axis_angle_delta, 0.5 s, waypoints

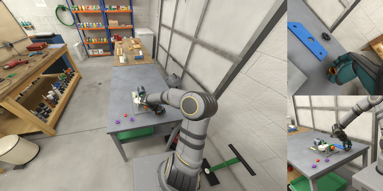R 433 -35 20, 0 -1 -100, 5 -100 1, 21, tips 13 24 104, 20 57 105, 6 58 105. Base. Camera 21 146 627, 72 -11 -69, -15 -99 0

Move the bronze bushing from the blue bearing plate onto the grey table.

position: 0.0 0.0 -0.1; gripper: 2.8; thumb: 0.0 -0.4 0.0; index: 0.0 0.4 0.0; middle: 0.0 0.4 0.0
base: 0.0 0.0 0.0
